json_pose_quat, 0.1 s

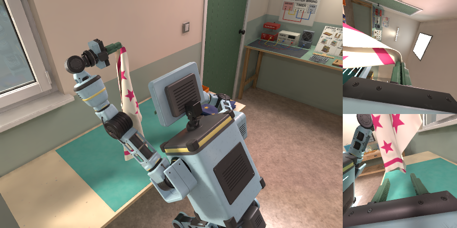R 469 -71 226, 1 98 -17, 100 -1 0, 56. L 458 163 733, -12 -98 14, 2 14 99, 2. Base. Camera -413 755 1091, 56 -59 -58, -74 -68 -2
{"right": {"position": [0.469, -0.071, 0.226], "rotation": [0.453, -0.544, -0.539, -0.456], "gripper": 0.056}, "left": {"position": [0.458, 0.163, 0.733], "rotation": [0.754, 0.654, -0.039, -0.046], "gripper": 0.002}, "base": [0.000, 0.000, 0.000]}

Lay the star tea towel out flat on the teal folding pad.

{"right": {"position": [0.471, -0.066, 0.225], "rotation": [0.457, -0.539, -0.544, -0.452], "gripper": 0.059}, "left": {"gripper": 0.004}}
